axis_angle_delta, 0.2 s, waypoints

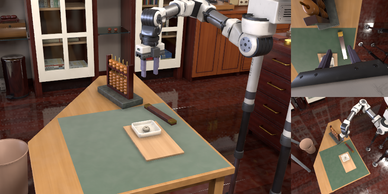R 649 -86 173, -1 0 -100, -93 -37 1, 50. Base. Camera 977 1166 631, -22 -89 -40, -97 23 3

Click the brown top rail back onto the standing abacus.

position: -1.7 2.7 -4.1; rotation: 0.97 0.14 0.20 0.3
base: 0.0 0.0 0.0
